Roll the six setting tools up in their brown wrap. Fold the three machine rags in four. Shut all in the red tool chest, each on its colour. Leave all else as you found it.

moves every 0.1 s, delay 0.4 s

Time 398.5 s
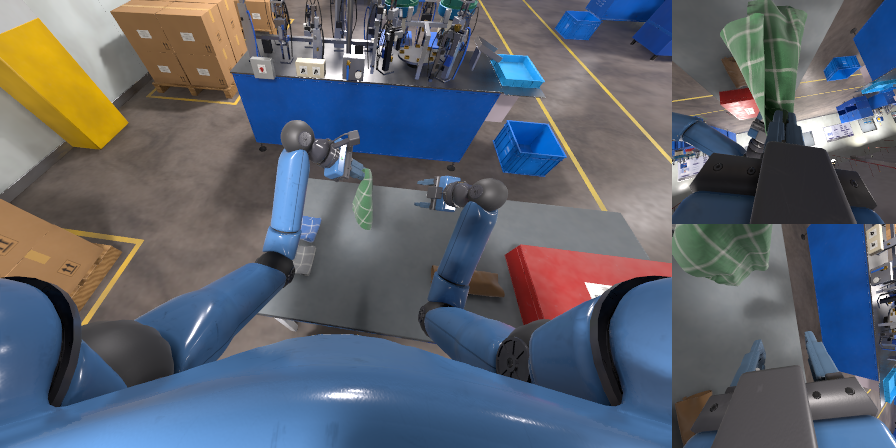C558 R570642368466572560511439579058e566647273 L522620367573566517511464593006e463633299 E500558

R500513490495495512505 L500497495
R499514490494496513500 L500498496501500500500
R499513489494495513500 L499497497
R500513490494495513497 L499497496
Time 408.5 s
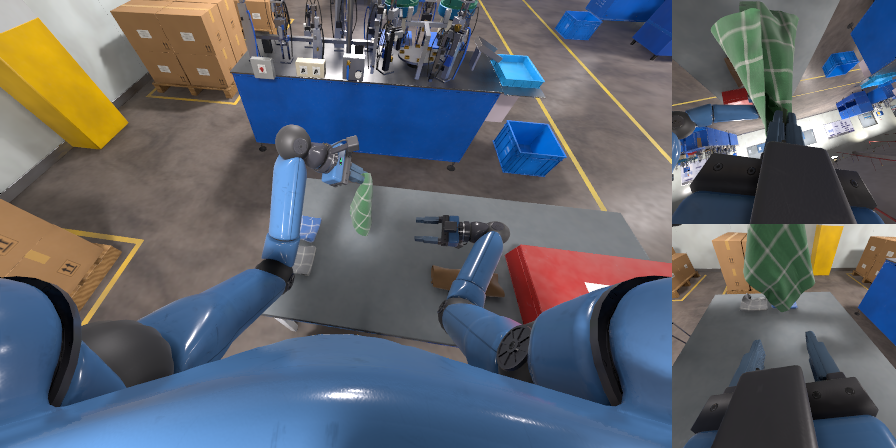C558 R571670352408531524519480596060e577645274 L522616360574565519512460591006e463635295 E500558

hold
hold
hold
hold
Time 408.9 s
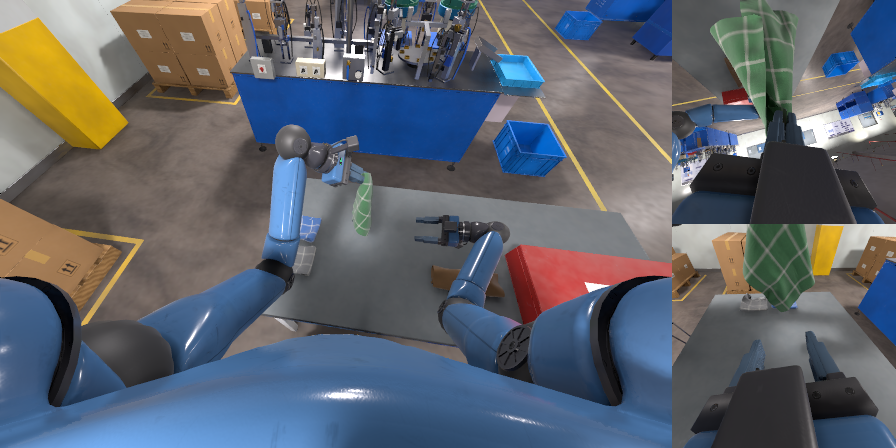C558 R571670352408531524519480596060e577645274 L522616360574565519512460591006e463635295 E500558

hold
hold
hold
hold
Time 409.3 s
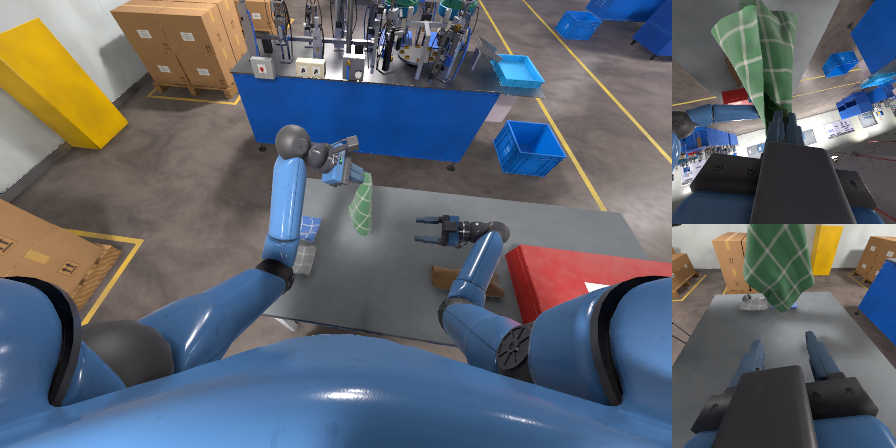C558 R571670352408531524519480596060e577645274 L522616360574565519512460591006e463635295 E500558

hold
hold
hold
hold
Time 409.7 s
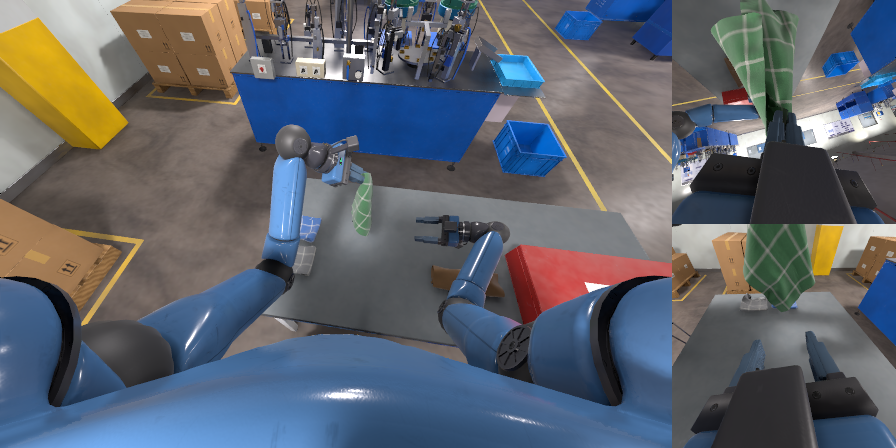C558 R571670352408531524519480596060e577645274 L522616360574565519512460591006e463635295 E500558

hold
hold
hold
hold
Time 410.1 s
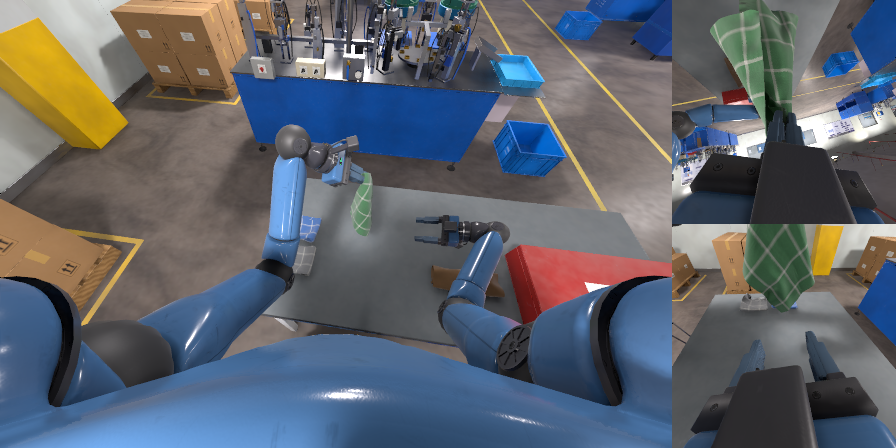C558 R571670352408531524519480596060e577645274 L522616360574565519512460591006e463635295 E500558

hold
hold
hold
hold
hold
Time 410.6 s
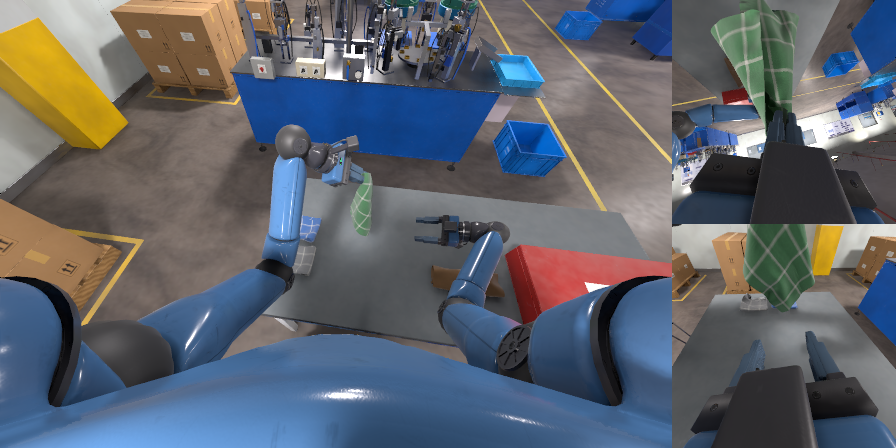C558 R571670352408531524519480596060e577645274 L522616360574565519512460591006e463635295 E500558

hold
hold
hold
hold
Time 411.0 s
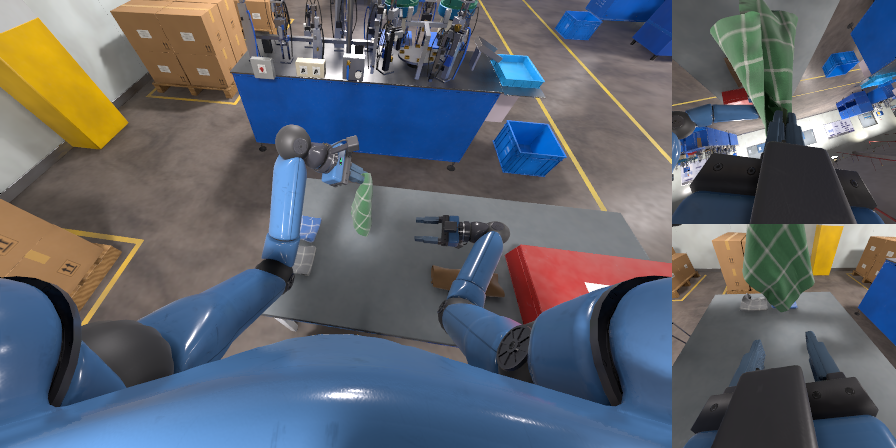C558 R571670352408531524519480596060e577645274 L522616360574565519512460591006e463635295 E500558

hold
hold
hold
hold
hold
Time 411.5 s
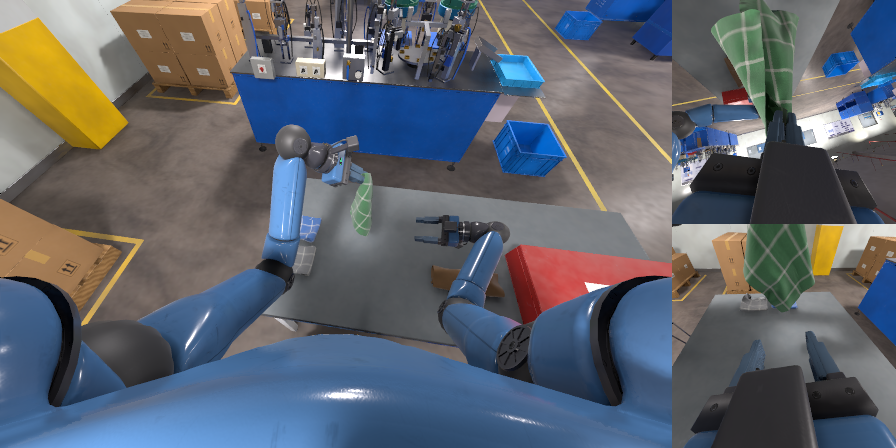C558 R571670352408531524519480596060e577645274 L522616360574565519512460591006e463635295 E500558

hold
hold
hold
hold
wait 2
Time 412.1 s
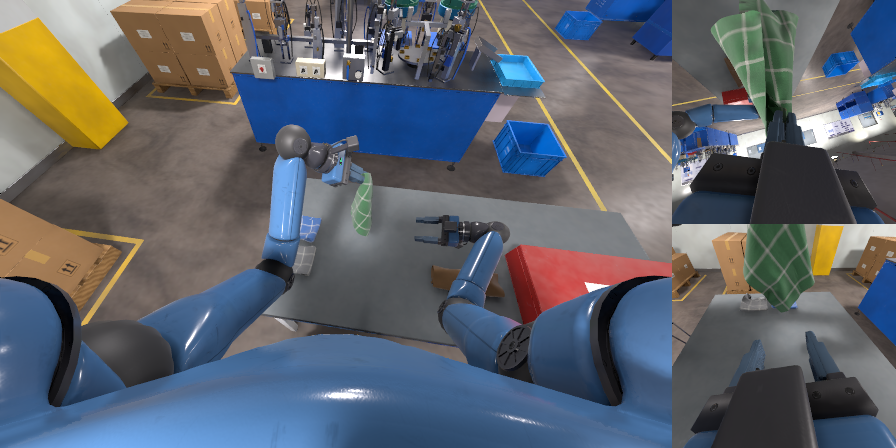C558 R571670352408531524519480596060e577645274 L522616360574565519512460591006e463635295 E500558

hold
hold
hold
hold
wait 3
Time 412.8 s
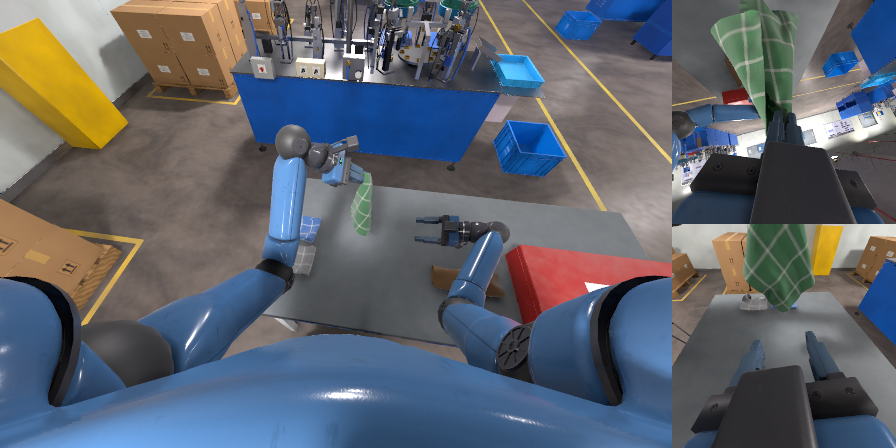C558 R571670352408531524519480596060e577645274 L522616360574565519512460591006e463635295 E500558

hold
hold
R506500499501501498500 L500503500501501503500
R512500498502502496503 L501507500503502507500
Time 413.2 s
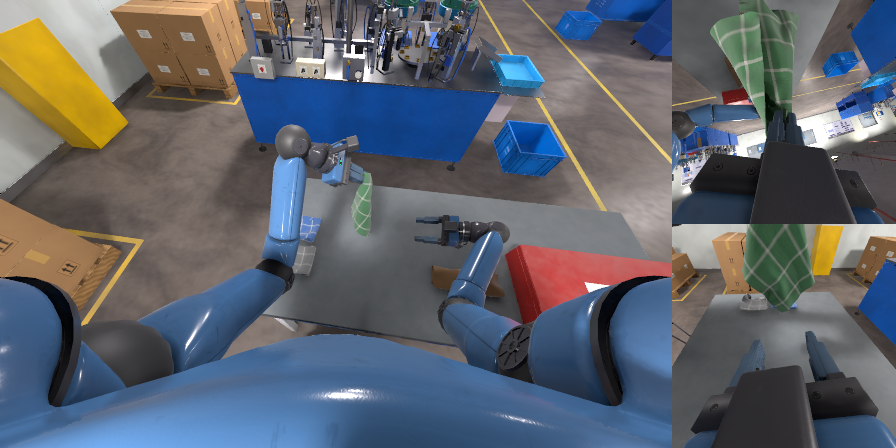C558 R571670352408531524519480596060e577645274 L522616360574565519512460591006e463635295 E500558

R516500497503502493500 L502509501505504511500
R519500497504503492500 L503511502506505513500
R520501497504503492500 L503511502507504512500
R520501497504502491494 L503510502508503511500
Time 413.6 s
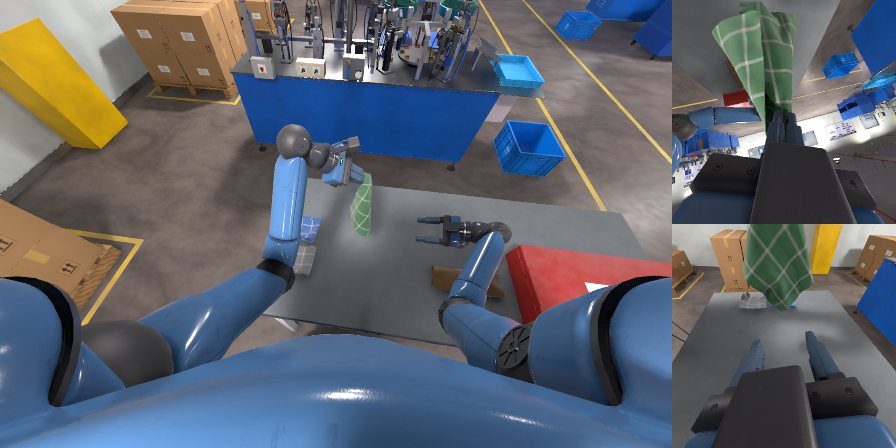C558 R573670351409533526519478596060e578645273 L522617360572567519514459590006e463635295 E500558

R518501496504501491500 L503509502508503511500
R516501496504501491500 L503508502509503511500
R514501497503501491504 L504507502509504511500
R512501497503500492500 L504505502509504511500
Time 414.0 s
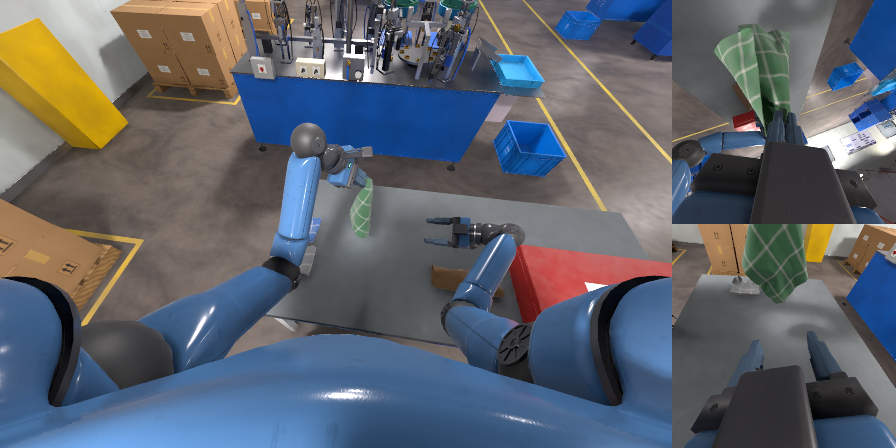C558 R582671350415542532520470593063e578645272 L523622361560577522528454585006e467633296 E500558

R511501497503499493500 L504503503508506510500
R510501497502500493500 L506502503507510508500
R508500498502500494500 L507503502506512507500
R507500497502500495496 L507503501505513507500
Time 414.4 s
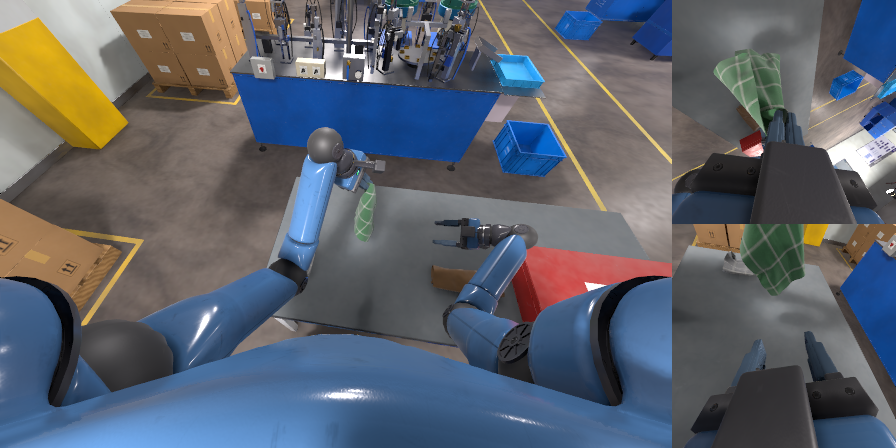C558 R589671349422552535517463591057e580645270 L524626362548583529540450576006e472633294 E500558

R507500497503500495500 L506502501505513507500
R506501497502499494495 L507501501505513506500
R506501497502499494505 L508501501505513506500
R506501497502499495500 L509502502505513507500
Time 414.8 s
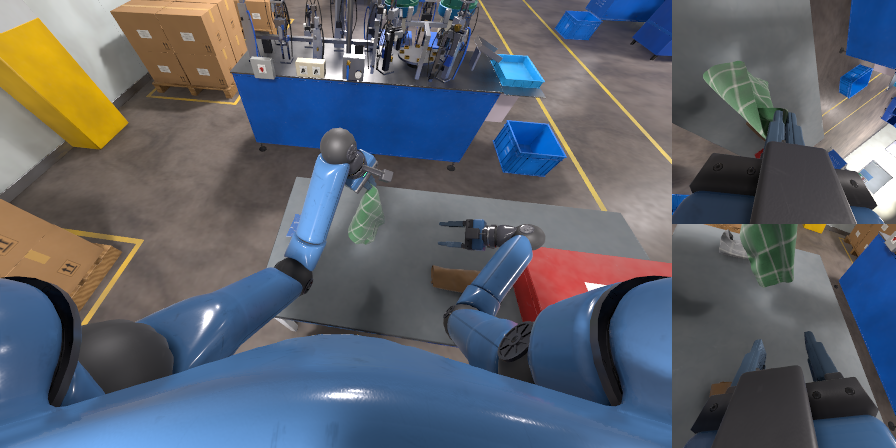C558 R593671348427557537512458590057e580646270 L527627363542585531558449563006e475632294 E500558

R506501498502499495500 L509502502505513507500
R505500498501499495490 L509501502505513506500
R505500498501499494500 L509501502504513507500
R505501498502498494497 L509501502504513507500
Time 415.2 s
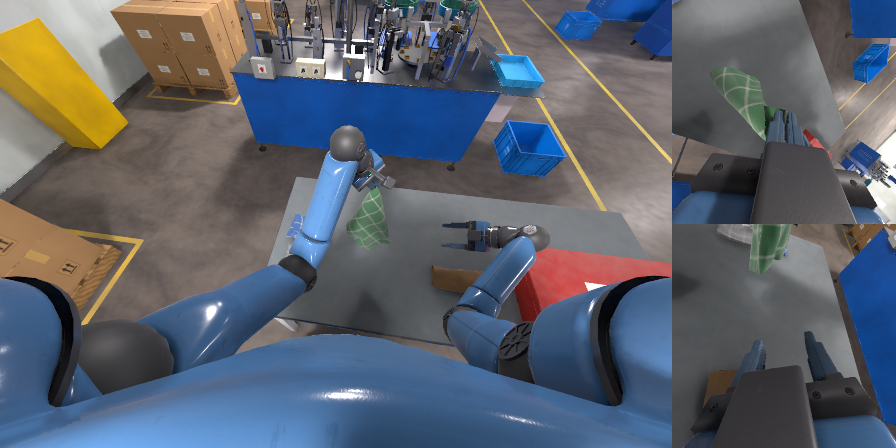C558 R596672346432562538507454588057e579646269 L531628364539587529574451546006e478630295 E500558

R504501498502498495500 L509501501504513507500
R504500498501499495495 L509501501504513507500
R505500498501498495500 L509500502504514507500
R505500498501498495500 L508500502504514506500
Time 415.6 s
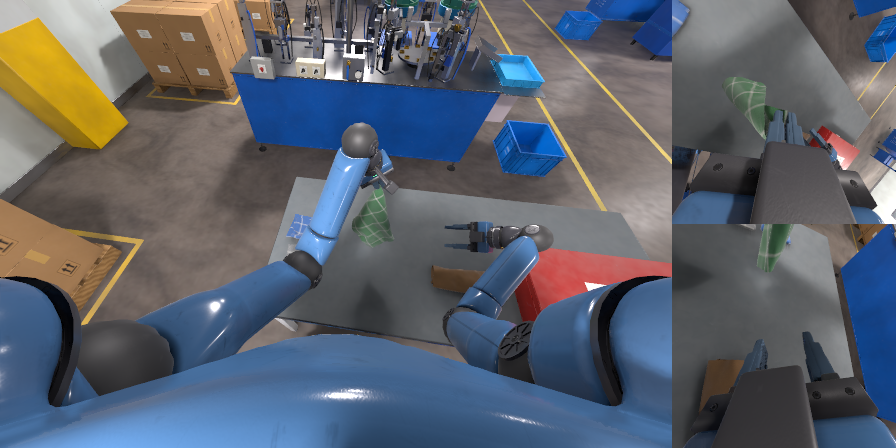C558 R598672346437567539502451587052e579646268 L535629366535589528587458526006e481628297 E500558

R504500499501499495497 L508500502503513506500
R504501500501499495500 L508499501503514506500
R504501500501498496500 L508499501502514506500
R504500499500498496500 L508500502502514506500
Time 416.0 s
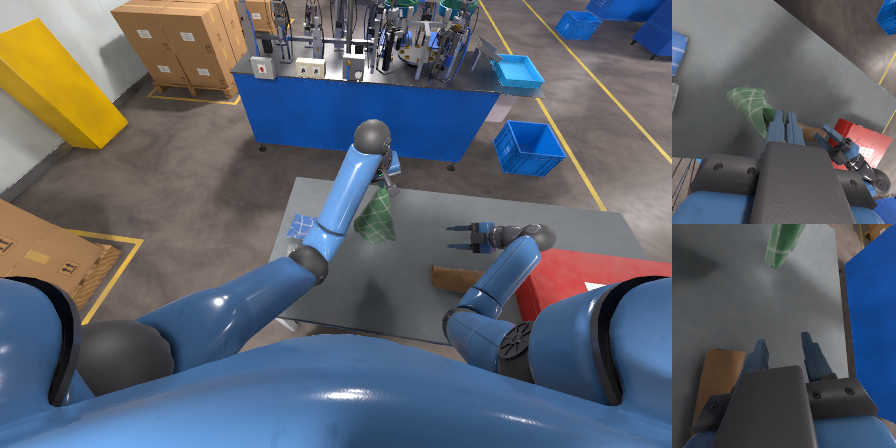C558 R601673345441571538495449586047e579646268 L539629367531591526594466505006e485625298 E500558

R504500500500499496500 L509499502503514505500
R504500501500499496497 L510500501503514504500
R504500500500498496500 L510500502503515504500
R504499500500498496500 L509500502503515504500
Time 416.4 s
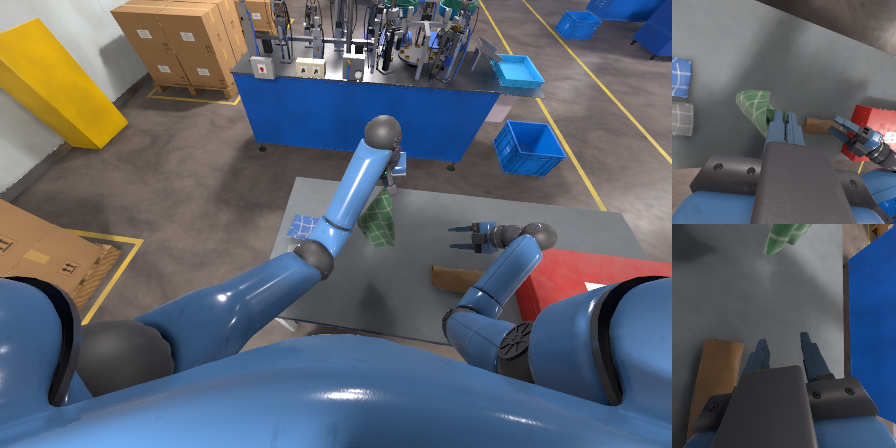C558 R603673345445574538490449585046e579646268 L543629367528593523596476483006e488621300 E500558

R504500501500498496500 L509500501504514504500
R503500501500498497497 L510499501504514504500
R503500501500498497507 L509499502504514504500
R503500501500499496500 L509499503504514503500
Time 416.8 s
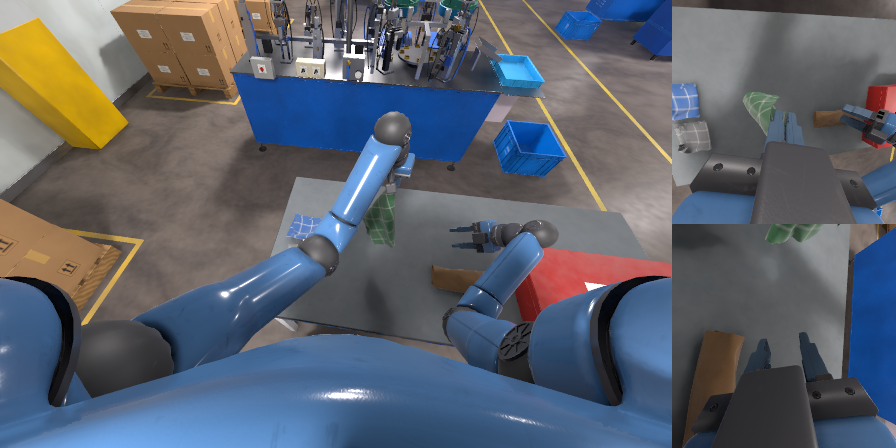C558 R604673345449578537484449585043e579646268 L547629368526594521590484461006e491618301 E500558

R503500501500499496500 L510499502503514503500
R502501501500498496500 L511499502503514504500
R502500501500498497500 L510499501503513504500
R502500501500498497503 L508499501503512503500
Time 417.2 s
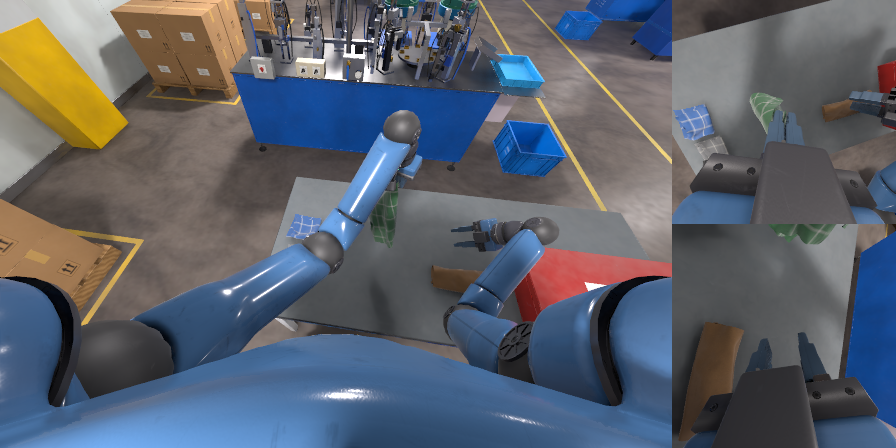C558 R606673346452580535479450584040e580646269 L551629369525594521580492441006e494615302 E500558

R502500501 L506500501503509502500
R501499501500499498495 L504499501502506502500
L502499500501503501500
hold
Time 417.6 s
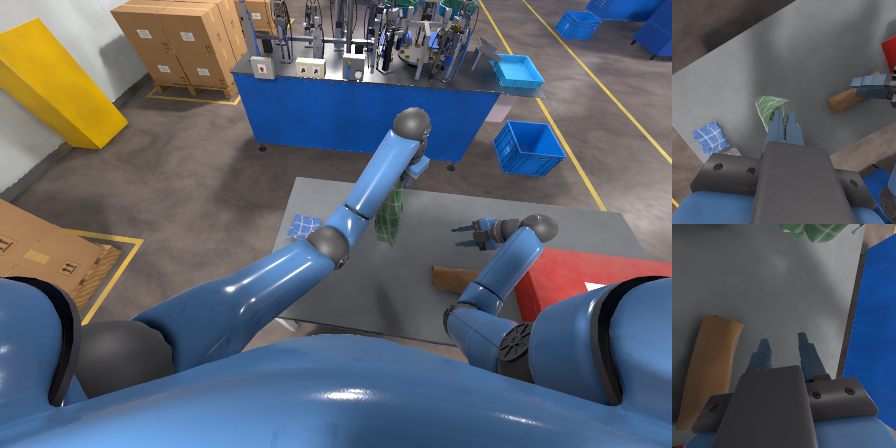C558 R607673346455583534475452584043e580645270 L556629370524595520567499425006e497611303 E500558

R500500499500500500505
hold
hold
hold
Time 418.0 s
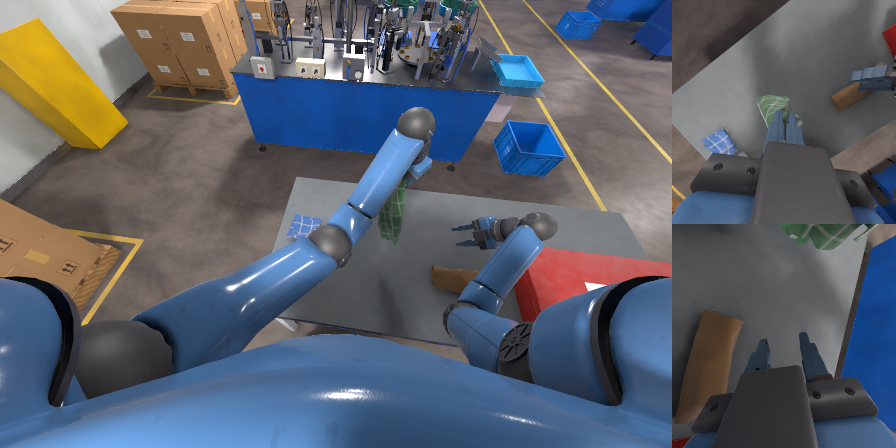C558 R608673346457584534472452583043e580645271 L558629370524595521560502420006e498609303 E500558

hold
hold
hold
hold
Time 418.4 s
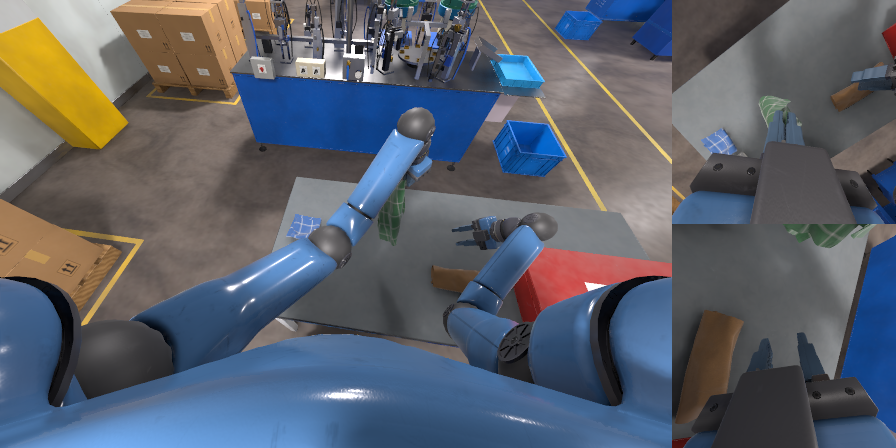C558 R608673346457584534472452583038e580645271 L558629370524595521560502420006e498610303 E500558

hold
hold
hold
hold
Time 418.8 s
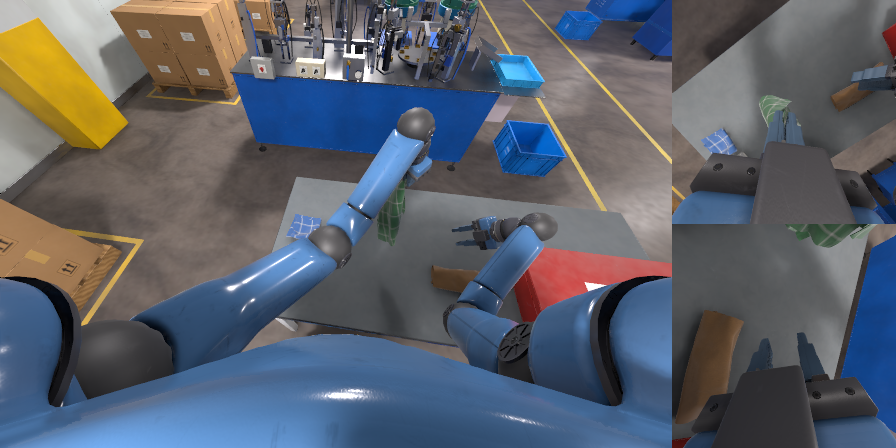C558 R608673346457584533472452583038e580645271 L558629370524595521561502420006e498610303 E500558

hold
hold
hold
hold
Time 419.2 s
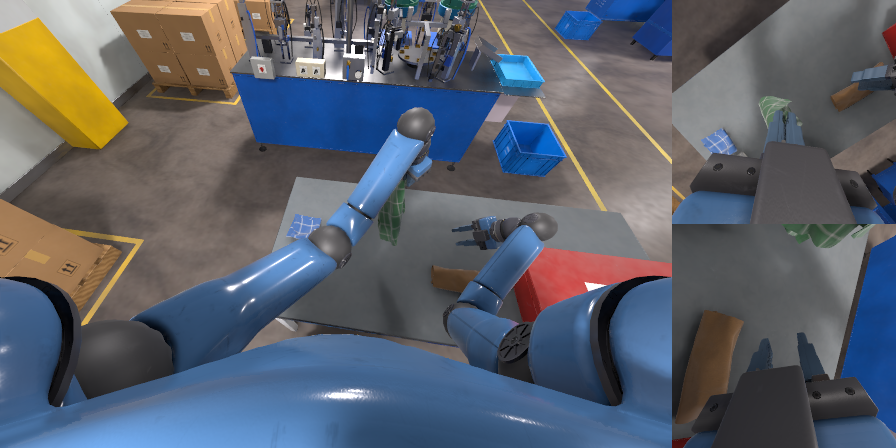C558 R608673346457584534472452583038e580645271 L558629370524595521561502420006e498610303 E500558

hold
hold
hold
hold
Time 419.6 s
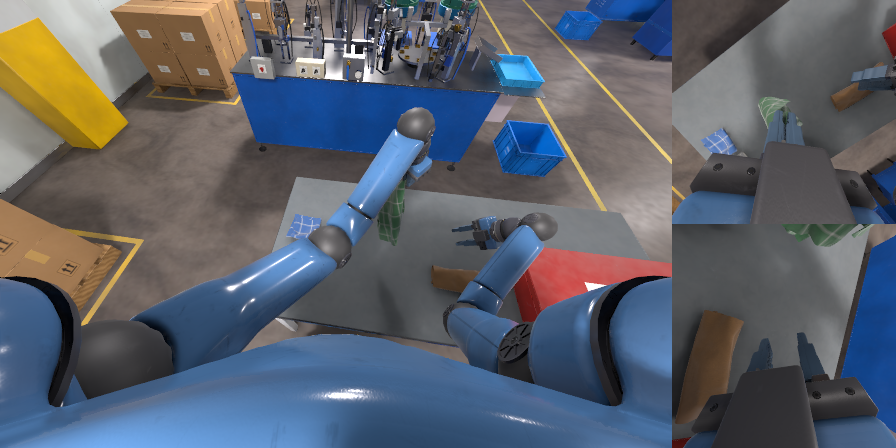C558 R608673346457584533472452583038e580645271 L558629370524595521561502420006e498610303 E500558

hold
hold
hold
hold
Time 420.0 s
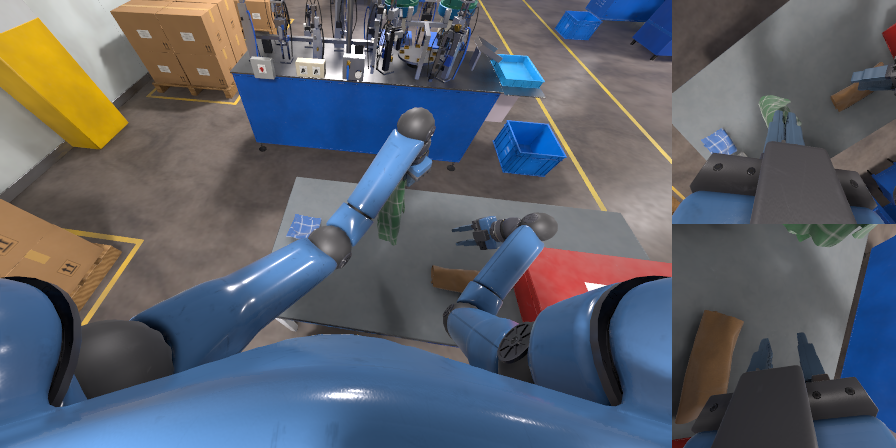C558 R608673346457584534472452583038e580645271 L558629370524595521561502420006e498610303 E500558

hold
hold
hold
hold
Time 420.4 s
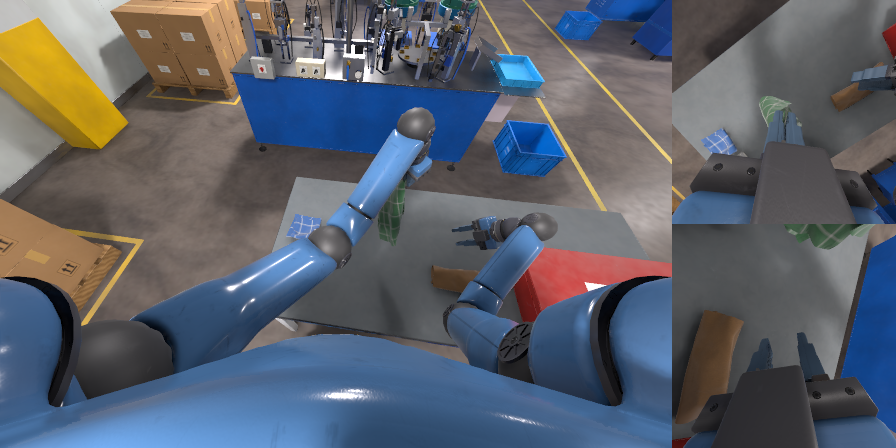C558 R608673346457584534472452583038e580645271 L558629370524595521561502420006e498610303 E500558

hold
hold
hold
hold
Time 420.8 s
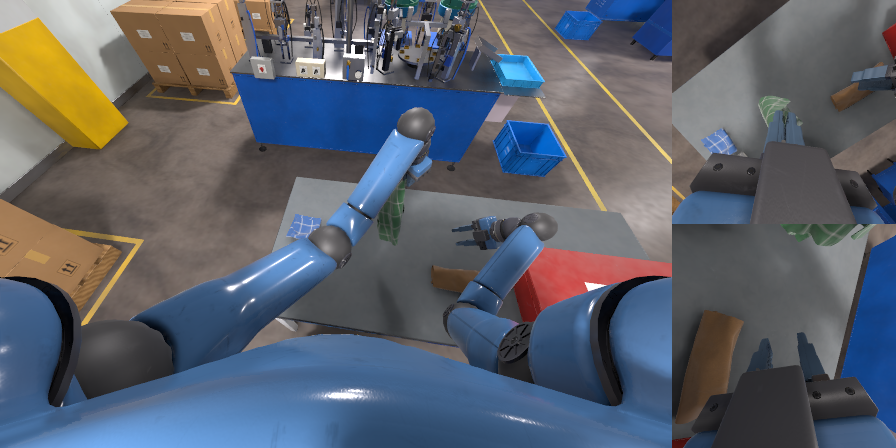C558 R608673346457584534472452583038e580645271 L558629370524595521561502420006e498610303 E500558

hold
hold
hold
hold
